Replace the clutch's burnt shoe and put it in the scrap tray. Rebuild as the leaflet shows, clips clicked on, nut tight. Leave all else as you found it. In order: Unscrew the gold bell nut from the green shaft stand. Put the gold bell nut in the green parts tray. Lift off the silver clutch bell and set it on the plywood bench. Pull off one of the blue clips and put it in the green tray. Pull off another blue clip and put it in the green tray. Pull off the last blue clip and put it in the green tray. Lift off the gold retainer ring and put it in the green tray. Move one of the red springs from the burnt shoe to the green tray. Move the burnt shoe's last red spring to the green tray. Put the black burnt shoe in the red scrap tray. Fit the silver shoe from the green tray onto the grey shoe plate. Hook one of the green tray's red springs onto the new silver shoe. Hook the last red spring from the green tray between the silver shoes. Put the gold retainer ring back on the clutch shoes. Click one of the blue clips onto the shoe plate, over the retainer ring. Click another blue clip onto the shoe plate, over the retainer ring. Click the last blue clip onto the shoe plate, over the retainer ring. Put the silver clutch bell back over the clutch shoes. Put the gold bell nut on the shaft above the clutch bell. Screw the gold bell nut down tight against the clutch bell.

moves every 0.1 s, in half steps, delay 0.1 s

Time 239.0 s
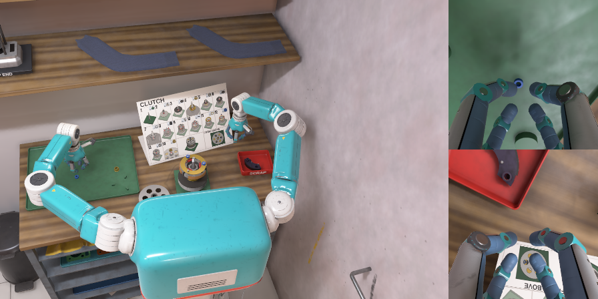C549 R547859578500600500401500514024t500481623i519500623m500519623r481500623e587779523 L376871533500600500599500489024t500519623i518500623m500481623r482500623e374809461

L489520498
hold
L501498498
hold
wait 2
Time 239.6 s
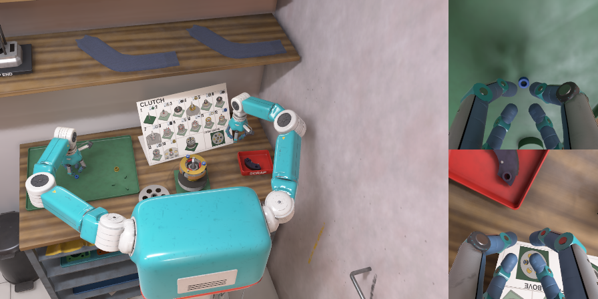C549 R547859578500600500401500514024t500481623i519500623m500519623r481500623e587779523 L374875533500600500599500489024t500519623i518500623m500481623r482500623e374812461

L500518496
L499538494
L499542494
L499530497
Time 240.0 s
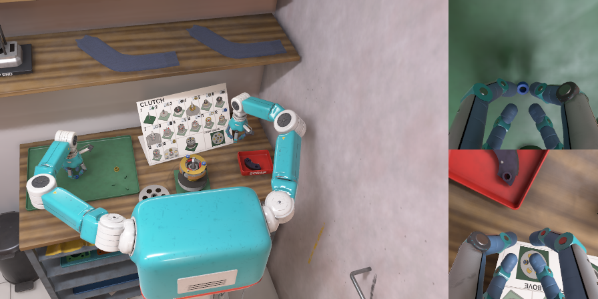C549 R547859578500600500401500514024t500481623i519500623m500519623r481500623e587779523 L374880532500600500599500489024t500519623i518500623m500481623r482500623e374814461

L501522498
L501516498
hold
hold
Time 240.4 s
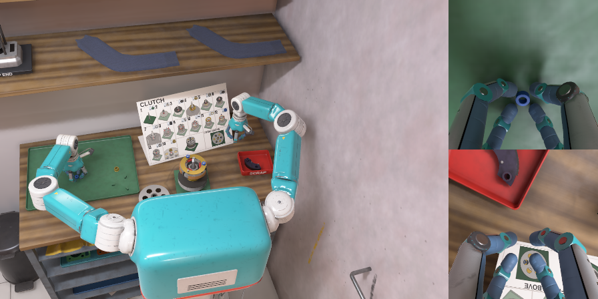C549 R547859578500600500401500513024t500481623i519500623m500519623r481500623e587779523 L374885532500600500599500489024t500519623i518500623m500481623r482500623e375817461

Lt500496500i497500500m500503500r504500500
Li496500500m500504500
Lt500495500m500504500r505500500
Lt500495500i496500500m500504500r505500500
Lt500496500i496500500m500504500r505500500
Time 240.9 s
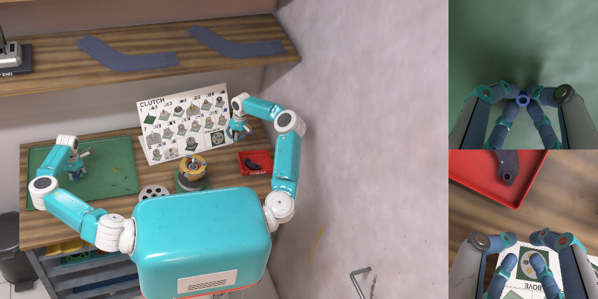C549 R547859578500600500401500514024t500481623i519500623m500519623r481500623e587779523 L374885532500600500599500489016t500514623i515500623m500485623r485500623e375817461

Lt500496500i496500500m500504500r505500500
Lt500497499i495500498m500505498r505500498
Lt500491494i486500492m500514492r513500492
Lt500485491i478500486m500522486r521500486
Lt500484490i477500485m500523485r523500485
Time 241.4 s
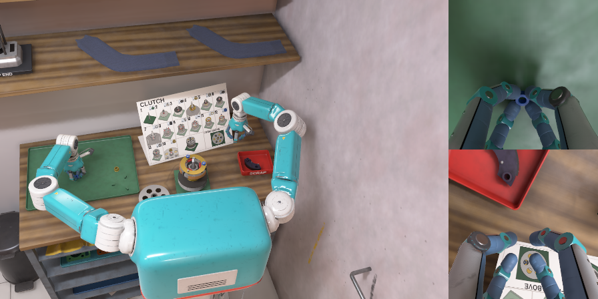C549 R547859578500600500401500514024t500481623i519500623m500519623r481500623e587779523 L374885532500600500599500489012t500512623i513500623m500487623r488500623e375817461

Lt500485491r521500486
L499492497t500486491
L499486497
L500474500
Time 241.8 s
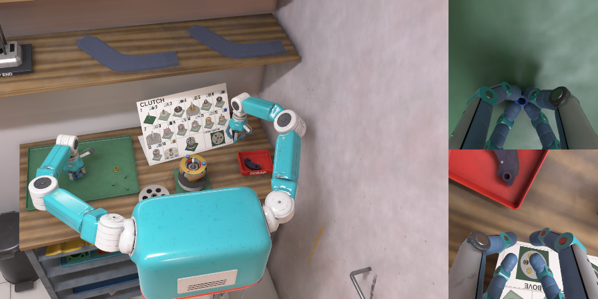C549 R547859578500600500401500513024t500481623i519500623m500519623r481500623e587779523 L374885532500600500599500489010t500510622i513500623m500487622r490500622e375816461

L503468499
L501460498
L499456497
L498470499
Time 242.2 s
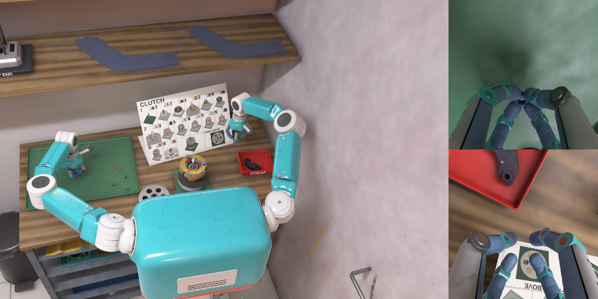C549 R547859578500600500401500513024t500481623i519500623m500519623r481500623e587779523 L374879532500600500599500489010t500510622i513500623m500487623r490500622e374814461

L501488498
hold
hold
L516478498t500487492i477499485m501523485r519499487
L534460496500498500500
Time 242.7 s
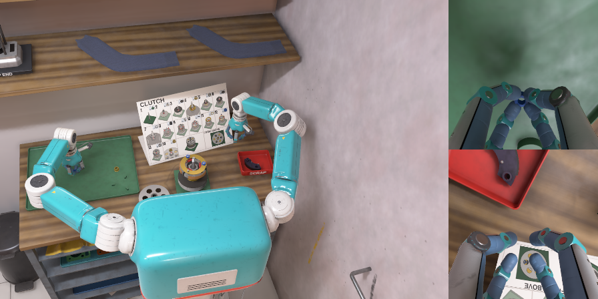C549 R547859578500600500401500514024t500481623i519500623m500519623r481500623e587779523 L374875532500600500599500489010t500510622i513500623m500487623r490500622e374812460

L559454493500494500500
L584456492500490500500
L599460490500488500500i477499485m501523485r519499488
L604460491500488500500i477499485m501523485r519499488
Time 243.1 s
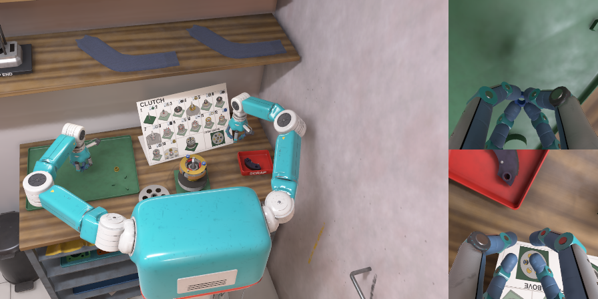C549 R547859578500600500401500514024t500481623i519500623m500519623r481500623e587779523 L386867531500600500600500493010t500510622i513500623m500487622r490500622e373808460

L605460489500488500500i477499485m501523485r519499488
L605462489500488500500i477499485m501523485r519499488
L605462489498488499500i477499484m502523485r519499488
L606460490498490499500i477499484m502523485r519499488
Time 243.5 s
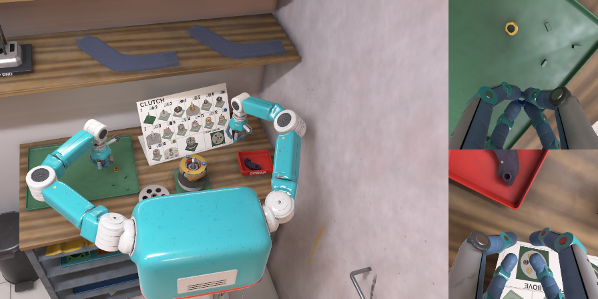C549 R547859578500600500401500514024t500481623i519500623m500519623r481500623e587779523 L408859529499600500600501502010t500510622i513500623m500487622r490500622e376806465

L605460492500490500500i477499485m502523485r519499489
L606460490500488500500i477499485m502523485r519499489
L605462489501488498500i476499484m502523485r519499488
L605462489501488498500i476499484m502523485r519498488
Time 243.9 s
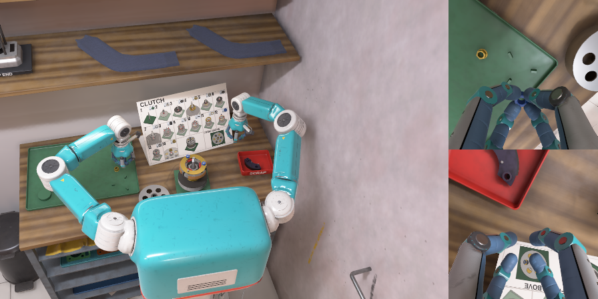C549 R547859578500600500401500514024t500481623i519500623m500519623r481500623e587779523 L431851528499600500599501511010t500510622i513500622m500487622r490500622e384803474

L605460489500488500500i476498484m502523485r519498488
L606460490500488500500i477498485m502523485r519498488
L606464490500488500500i477498485m502523485r519498488e568472546
Re497500501 L606468490500488500500i476498484m502523485r519498488e573474545
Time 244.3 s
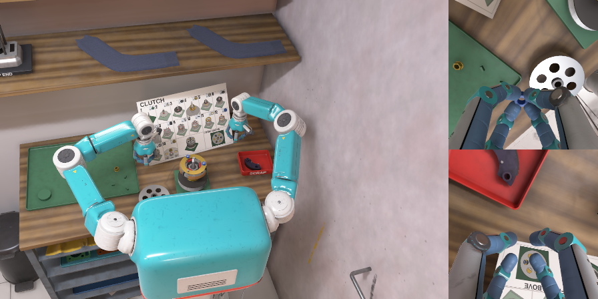C549 R547859578500600500401500514024t500481623i519500623m500519623r481500623e587779523 L454843526500600500598500519010t500510622i513500622m500487622r490500622e396800484

L609476490500488500500i476498484m502523485r519498488
L609484490501488498500t501488493i476498484m502523485r519498488
L603496488500488500500i477498484m502523484r519498488
L594496491500490500500i477498484m503523484r519498488
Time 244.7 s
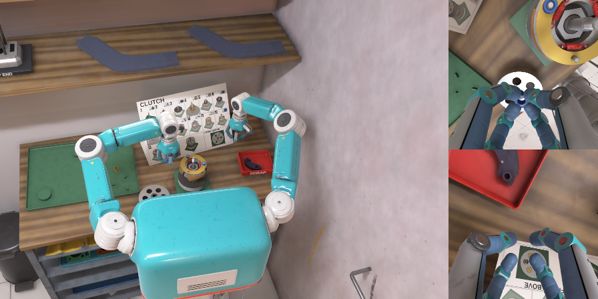C549 R547858578500600500401500513024t500481623i519500623m500519623r481500623e587779523 L478839524500600500596500528010t500510622i513500622m500487622r490500622e413796493

L574498493501492498500t501488492i476498484m503524484r519498488
L550498492i477498485m503523485r519498488
L525496495500498500500i477498485m503523485r519498488
L508496498t501487493i477498485m503523485r519498488
